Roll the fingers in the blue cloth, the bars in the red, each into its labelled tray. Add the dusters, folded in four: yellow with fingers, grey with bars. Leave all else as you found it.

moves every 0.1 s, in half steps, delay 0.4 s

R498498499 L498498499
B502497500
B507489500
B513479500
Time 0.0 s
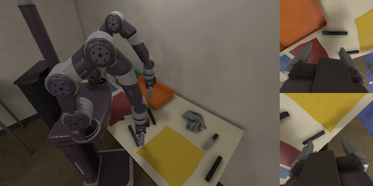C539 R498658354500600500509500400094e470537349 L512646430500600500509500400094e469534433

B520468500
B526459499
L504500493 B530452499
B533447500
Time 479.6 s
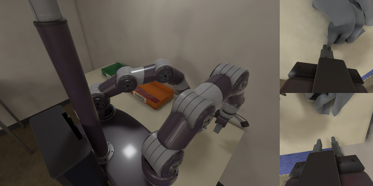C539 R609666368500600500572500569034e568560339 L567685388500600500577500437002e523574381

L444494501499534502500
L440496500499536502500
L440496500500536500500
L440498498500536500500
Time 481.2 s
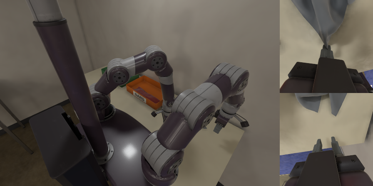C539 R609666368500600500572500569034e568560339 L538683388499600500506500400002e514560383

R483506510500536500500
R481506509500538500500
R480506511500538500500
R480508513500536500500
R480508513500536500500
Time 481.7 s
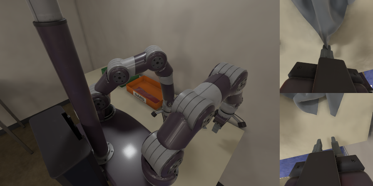C539 R607667369500600500583500556034e568560340 L538683388499600500507500400002e514560383

R478508513500536500500
R476508512500536500500
R476508512500536500500
R475510514500536500500
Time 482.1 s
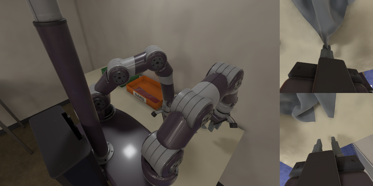C539 R604669372500600500595500532034e566561342 L538683388499600500507500400002e514560383

R473514517500536500500
R469516516500536500500
R464518517500536500500
R464520519502536501500
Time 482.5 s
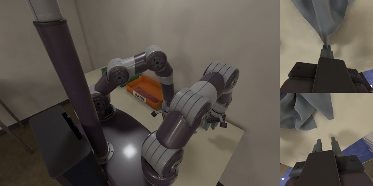C539 R600671374500600500600500509034e565561344 L538683388499600500507500400002e514560383

R462520519502536501500
R466518518500534500500
R469514516500534500500
R478510511500536500500
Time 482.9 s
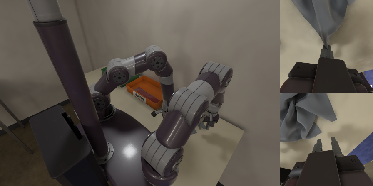C539 R593676379500600500598500479034e562563348 L538683388499600500507500400002e514560383

R484506506500534500500
R491502502500522500500
hold
R498498499
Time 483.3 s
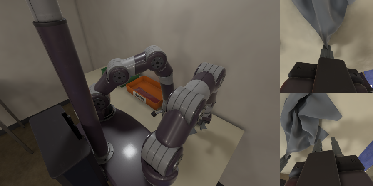C539 R587679382500600500591500458034e560565351 L538683388499600500507500400002e514560383

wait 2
R498516501502500501505
R497534503502500501503
R498540501
R498532501501500498500
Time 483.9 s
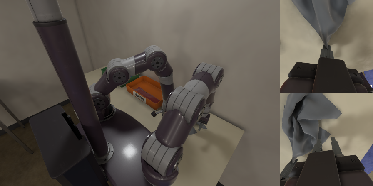C539 R586680382500600499584500446034e559565352 L538683388499600500507500400002e514560383

R498526499
R498520499
R498514501
R496510501500500500504
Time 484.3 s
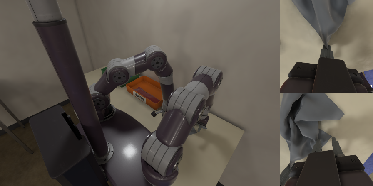C539 R586685383499600500584501446037e561570354 L538683388499600500507500400002e514560383

R498506501
R498504499500500500497
hold
hold
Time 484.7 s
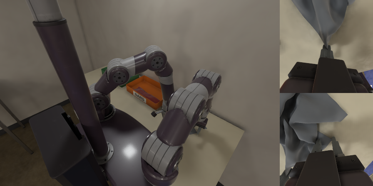C539 R586690383500600500584500446037e561574355 L538683388499600500507500400002e514560383

R499504498500500500494
hold
R499504498501500498494
hold
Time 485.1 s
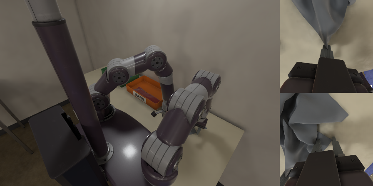C539 R586691383500600500584500446038e562575355 L538683388499600500506500400002e514560383

R499504498500500500494
hold
hold
R499504498500498500494
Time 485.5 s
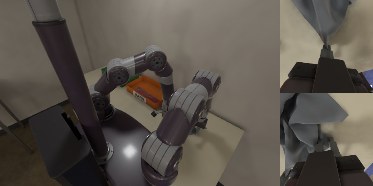C539 R586691383500600500584500446026e562574355 L538683388499600500507500400002e514560383

hold
hold
hold
R499504498498500499495
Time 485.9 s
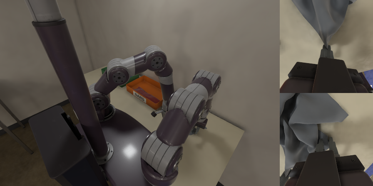C539 R586691383500600501584500446014e562574355 L538683388499600500507500400002e514560383

hold
hold
hold
R499504498500500500497
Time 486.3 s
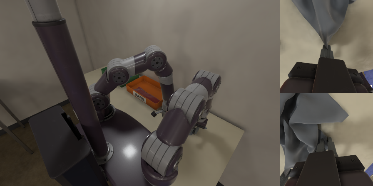C539 R586691383500600501585501447009e562574355 L538683388499600500507500400002e514560383

hold
hold
hold
hold
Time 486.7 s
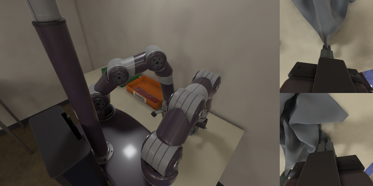C539 R586691383500600500585500447003e562575355 L538683388499600500507500400002e514560383

R496504499
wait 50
R500492494
R499480487
R502472486
R500474485
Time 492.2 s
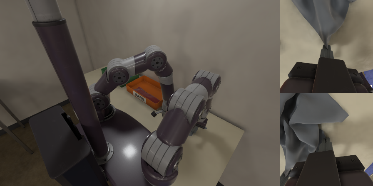C539 R586691383500600500585500447003e562575355 L538683388499600500507500400002e514560383

R501482488
R500488492
hold
hold
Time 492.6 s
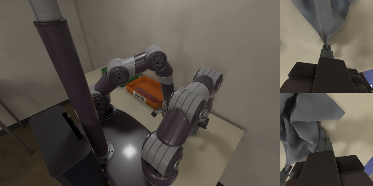C539 R586687381500600500585500447003e561571353 L538683388499600500507500400002e514560383

hold
R498498499
hold
hold
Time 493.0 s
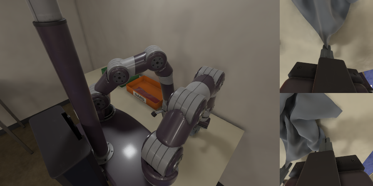C539 R587685380500600500585500447003e561569352 L538683388499600500507500400002e514560383

R495476495501512498500 L498480508501504498500
R490452489500522500500 L496460515501508498500
R487438486500526500500 L492448521500510500500
R485438486500526500500 L490448520499510502500
R483440485498526499500 L490446520499510502500
R483440485498528501500 L491446518500510500500
R481436485499530502500 L491442518500510500500
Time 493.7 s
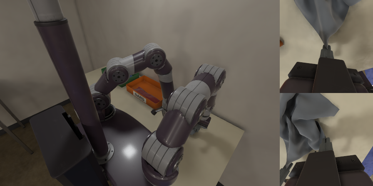C539 R586681379500600500580500440003e560565350 L538679390500600500504500400002e512557383

R477434484499530502500 L489438518502510501500
R475430485500530500500 L488432520502510501500
R473428484500530500500 L487430519499510502500
R473428484498530501500 L487432519499510502500
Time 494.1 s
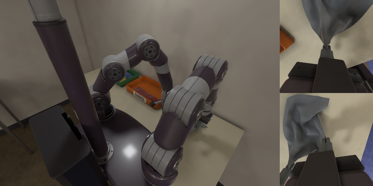C539 R583668376500600500567500426003e555554346 L537667394500600500497500400002e505548385

R475428485498530501500 L489434518500510500500
R475430485499532502500 L490436516500510500500
R475432487500532500500 L489434511499510502500
R476432489500530500500 L489434510501508502500
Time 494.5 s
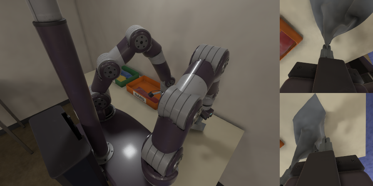C539 R578652372501600501547500412003e546541337 L534652398500600500488500401002e494538385

R480430490499528502500 L491434510
R482428491499526502500 L493432511500504500500
R482430491498528501500 L493432511
R482436491498528501500 L491438510499504502500
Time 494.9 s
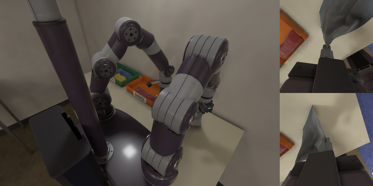C539 R573638370501600500526500403003e538533329 L532638402500600500482500402002e485531383

R485442494500528500500 L492444508499504502500
R489456495500526500500 L495456505500504500500
R493472496499524502500e493486494 L495470503500504500500e490498497
R494488498499516502500 L498486501e494496498
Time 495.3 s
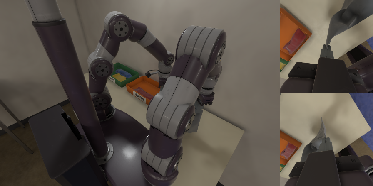C539 R570625368500600500509500400003e533529324 L531626404500600500479500402002e479528382

Le498498499
R498500499
L499498498
hold
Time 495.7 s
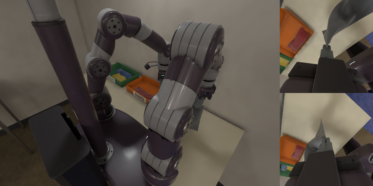C539 R568616367500600500488500401003e530525320 L530616405500600500476500403002e474526380

hold
hold
hold
hold
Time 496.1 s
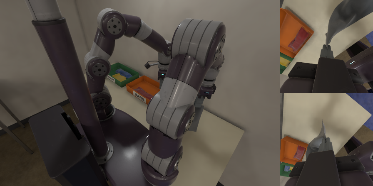C539 R568616367500600500487500401003e530525320 L530616405500600500476500403002e475526380

hold
hold
hold
hold
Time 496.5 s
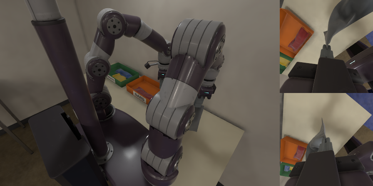C539 R568616367500600500487500401003e530525320 L530616405500600500476500403002e475526380

hold
hold
hold
hold
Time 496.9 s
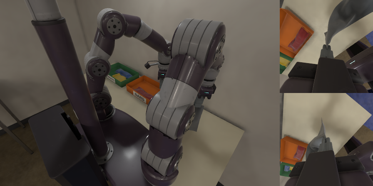C539 R568616367500600500487500401003e530525320 L530616405500600500476500403002e475526380

hold
hold
hold
hold
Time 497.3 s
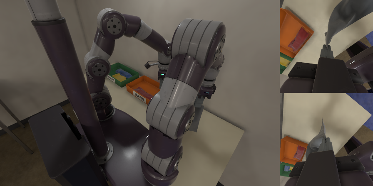C539 R568616367500600500487500401003e530525320 L530616405500600500476500403002e475526380

hold
hold
hold
hold
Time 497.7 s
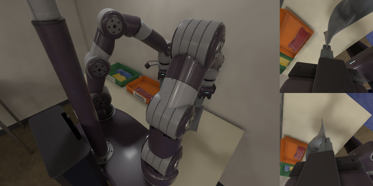C539 R568616367500600500487500401003e530525320 L530616405500600500476500403002e475526380

hold
hold
hold
hold
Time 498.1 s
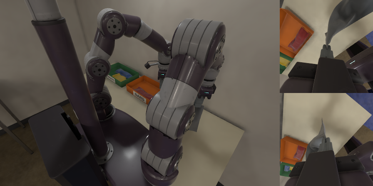C539 R568616367500600500487500401003e530525320 L530616405500600500476500403002e475526380

hold
B500501502
B498504509
B494510522
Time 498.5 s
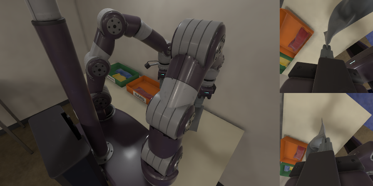C539 R568616367500600500487500401003e530525320 L530616405500600500476500403002e475526380

B490517536
B486523549
B483528560
B481531569
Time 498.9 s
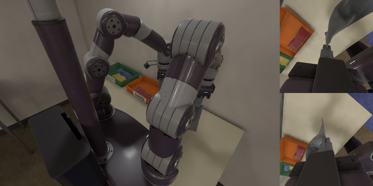C539 R566616369499600500488500401003e529525321 L528616406499600500478500402002e473526381

B479533574
B478535577
B478535577
B479533573
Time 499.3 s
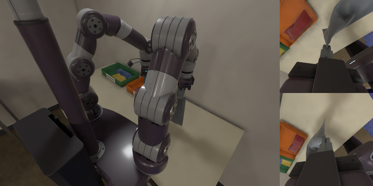C539 R543616388500600500506500400003e515525334 L499616418500600500495500400002e449526383

B480531569
B484527559
B487523549
B491517536
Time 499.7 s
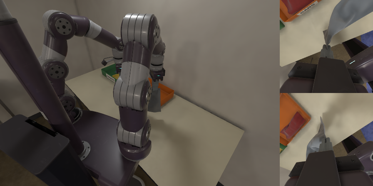C539 R515616404500600500525500403003e501525344 L465616425500600500515500401002e427526381

B494510522
hold
hold
hold
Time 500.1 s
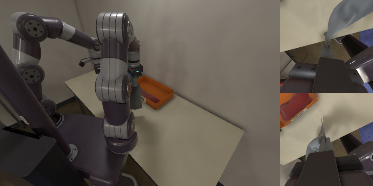C539 R489616412500600500541500409003e483525352 L436616425500600500531500405002e405526375

hold
hold
hold
hold
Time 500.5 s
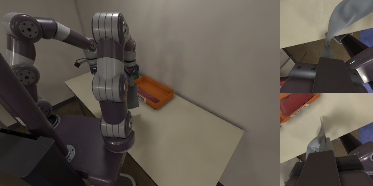C539 R486616413500600500543500410003e479525353 L433616424500600500533500406002e400526374

hold
hold
hold
hold
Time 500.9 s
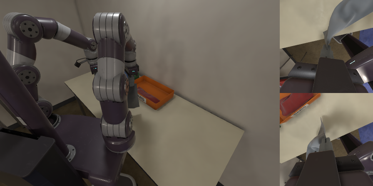C539 R485616413500600500543500410003e479525353 L433616425500600500533500406002e400526374

hold
R467502468502506499500 L482502504502506499500
R438508440503512497500 L466504510505512497500
R422510427505516495500 L458504511505514497500
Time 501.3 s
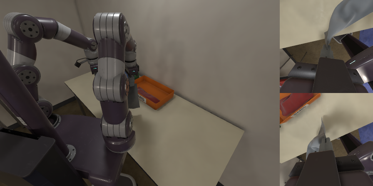C539 R485616413500600500543500410003e479525353 L433616425500600500533500406002e400526374

R426508430505516497500e488486445 L460504512505514497500
R436506439504516499500e493484457 L467506514505514497500e493496502
R446506446502516499500 L473506516505514497500e488502497
R456506455503516497500e501496467 L477506510505516497500e487504494
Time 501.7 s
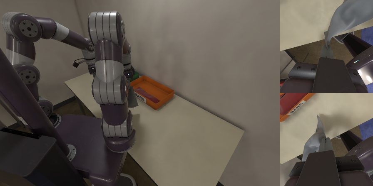C539 R478617406502600501538501407003e478524348 L429617426501600501528501404002e398525373

R463504461505516497500e501496473 L479504507505516497500e489502493
R472500472504514499500e502494484 L485500502507514498500e493498494
R482500481502514499500e501498490 L491500502505514497500e495498495
Re502498494 Le497498497
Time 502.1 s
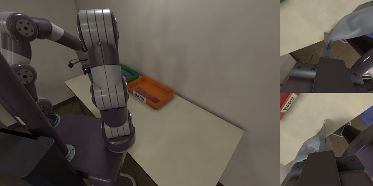C539 R465619394505600505527503404003e476521338 L422619429504600504518503402002e396525373

R499498496500504500500
hold
hold
hold
